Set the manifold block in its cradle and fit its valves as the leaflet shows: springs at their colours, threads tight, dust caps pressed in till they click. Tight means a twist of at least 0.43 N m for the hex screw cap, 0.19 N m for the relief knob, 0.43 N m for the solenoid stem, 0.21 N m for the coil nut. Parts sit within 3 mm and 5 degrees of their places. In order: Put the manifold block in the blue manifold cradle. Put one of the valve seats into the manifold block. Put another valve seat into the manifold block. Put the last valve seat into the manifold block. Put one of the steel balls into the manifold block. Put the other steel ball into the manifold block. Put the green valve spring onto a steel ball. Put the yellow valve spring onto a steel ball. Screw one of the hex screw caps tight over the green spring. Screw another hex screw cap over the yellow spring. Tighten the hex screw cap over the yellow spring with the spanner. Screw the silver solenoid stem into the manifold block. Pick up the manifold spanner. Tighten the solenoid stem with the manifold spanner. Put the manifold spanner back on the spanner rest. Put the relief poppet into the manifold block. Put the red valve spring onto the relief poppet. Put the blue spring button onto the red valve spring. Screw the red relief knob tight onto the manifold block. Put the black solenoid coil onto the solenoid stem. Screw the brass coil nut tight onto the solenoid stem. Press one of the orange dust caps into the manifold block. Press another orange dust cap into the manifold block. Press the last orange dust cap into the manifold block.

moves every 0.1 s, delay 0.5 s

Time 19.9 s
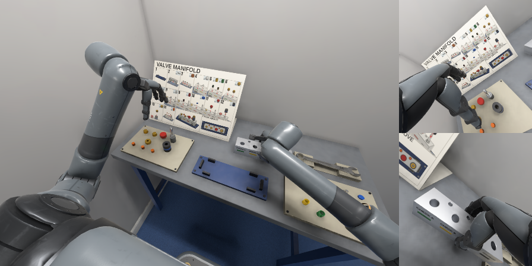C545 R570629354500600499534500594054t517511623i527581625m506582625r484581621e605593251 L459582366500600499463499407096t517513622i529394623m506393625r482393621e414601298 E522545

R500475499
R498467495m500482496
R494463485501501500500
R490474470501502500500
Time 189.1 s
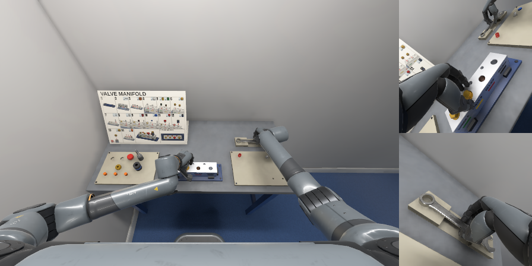C552 R587683383500600500503500600015t516532623i525563625m506563624r487542557e583609273 L485670331501600499462499407032t517478624i526429625m506429625r487459566e400604261 E500552

L501499498500479502500
hold
L499500500
hold
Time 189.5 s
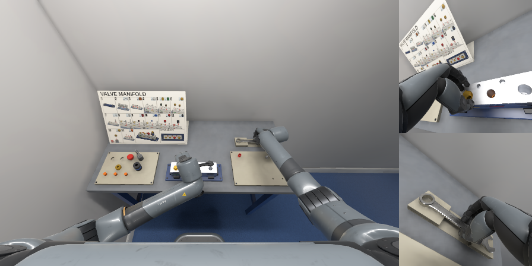C552 R587684382500600500503500600015t516532623i525563625m506563624r487542557e583609273 L485670332501600500550499414032t517478624i526429625m506429625r487459566e422619254 E500552

hold
L501501500t500497500i500503500m500503500
L501502500t500491500i499509500m500508500
L500502500t500493500i499507500m500506500
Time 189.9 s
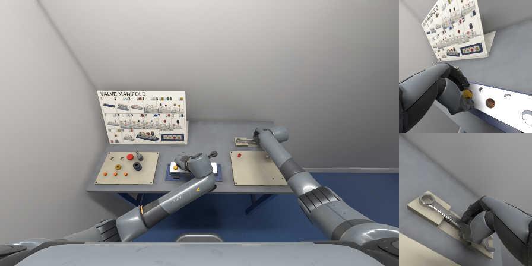C552 R587684382500600500503500600015t516532623i525563625m506563624r487542557e583609272 L485670331500600500573500431032t517478624i526429625m506429625r487459566e435622254 E500552

Lt500495499i500503499m500502499
Lt501491498i500504499m500504499r500500497
Lt501487496i500506498m500506498
Lt501493498i500503499m500504499r500500497
